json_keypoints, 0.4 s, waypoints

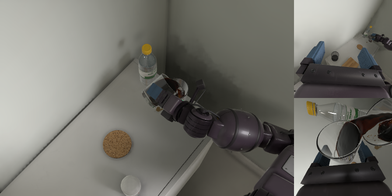R 596 -388 139, 93 -12 -34, -36 -37 -86, 75. L 607 317 466, 64 -71 -28, -75 -67 0, 94. Camera 325 -50 1067, 29 -30 -91, -76 -65 -3
{"right": {"points": [484.7, -373.0, 179.7, 613.8, -370.4, 179.8, 579.2, -405.5, 98.0]}, "left": {"points": [529.8, 402.8, 499.7, 564.0, 279.1, 465.5, 649.1, 355.0, 466.0]}}

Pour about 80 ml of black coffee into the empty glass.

{"right": {"points": [485.3, -370.4, 186.2, 612.3, -370.5, 175.7, 577.9, -411.2, 108.7]}, "left": {"points": [529.5, 403.1, 499.6, 563.7, 279.4, 465.4, 648.8, 355.3, 465.9]}}
